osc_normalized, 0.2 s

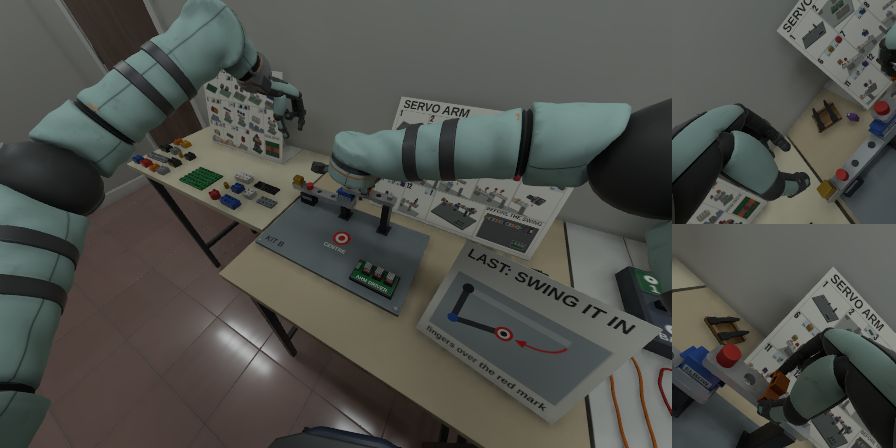R 649 13 942, 25 0 -97, 90 -37 23, 20, tips 12 16 105, 12 59 105, 5 38 53. L 688 192 1056, 3 0 -100, -88 48 -3, 18, tips 13 -18 104, 13 -61 105, 5 -37 62. Base. Head 9 32. Camera 211 15 1267, 68 13 -72, 15 -99 -4

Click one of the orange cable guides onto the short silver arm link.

[0.002, -0.001, -0.026, 0.000, 0.000, 0.000, 0.87, 0.000, 0.000, 0.000, 0.000, 0.000, 0.000, 0.000, 0.000, 0.000, 0.000, 0.000, 0.000, 0.000, 0.000, 0.000, 0.56, 0.000, 0.000, 0.000, 0.000, 0.000, 0.000, 0.000, 0.000, 0.000, 0.000, 0.000, 0.000, 0.000, 0.000]
